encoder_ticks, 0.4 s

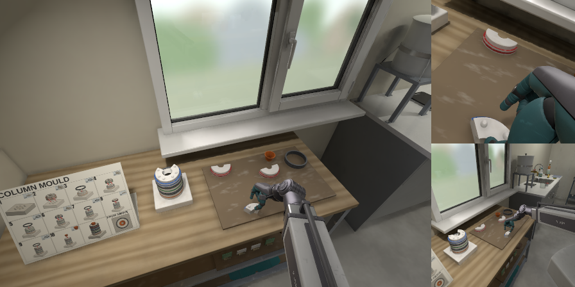R joints -16 76 27 32 -52 -29, 558 254 79, -23 21 -95, 81 59 -6, 21, tips 15 19 122, 15 75 123, 7 36 87, -9 31 78, -18 32 70. Torso joints 717. Base. Camera 30 205 883, 68 30 -68, 40 -92 0
1868,2910,27,2414,1456,1723,21,15,19,122,15,75,123,7,36,87,-9,31,78,-18,32,70,717,0,0,2048

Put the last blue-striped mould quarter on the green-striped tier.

1869,2883,34,2420,1478,1714,21,15,19,122,15,75,123,7,36,87,-9,31,78,-18,33,71,717,0,0,2048
